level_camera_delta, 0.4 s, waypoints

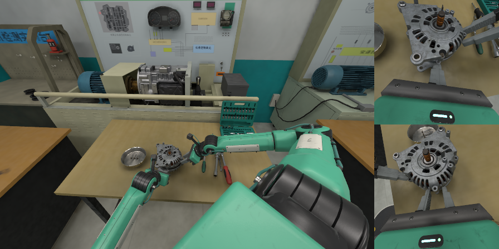R -17 645 510, -63 76 19, 29 0 96, 30. L -116 665 436, 24 70 67, 95 -1 -33, 0. Camera 734, 0 62 79, 100 0 0

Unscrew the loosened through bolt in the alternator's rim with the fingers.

R500500498500500500470 L500500500
